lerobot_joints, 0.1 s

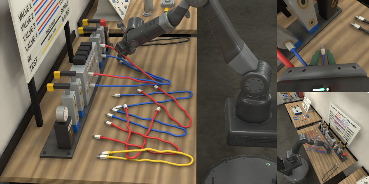R joints 12 42 80 -26 33 47, 668 -243 37, 39 -33 -86, -64 -77 0, 26. Torso joints 324. Base. Camera 302 1563 1025, 13 -83 -54, -99 -13 -5
{"j1.pos": 11.9, "j2.pos": 41.7, "j3.pos": 80.1, "j4.pos": -25.9, "j5.pos": 33.2, "j6.pos": 46.7, "grip.pos": 23, "t1.pos": 323.9, "forward.pos": 0.0, "left.pos": 0.0, "turn_left.pos": 0.0}

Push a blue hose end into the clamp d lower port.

{"j1.pos": 12.1, "j2.pos": 43.3, "j3.pos": 80.8, "j4.pos": -27.3, "j5.pos": 30.9, "j6.pos": 48.1, "grip.pos": 23, "t1.pos": 323.9, "forward.pos": -0.1, "left.pos": 0.0, "turn_left.pos": 0.0}
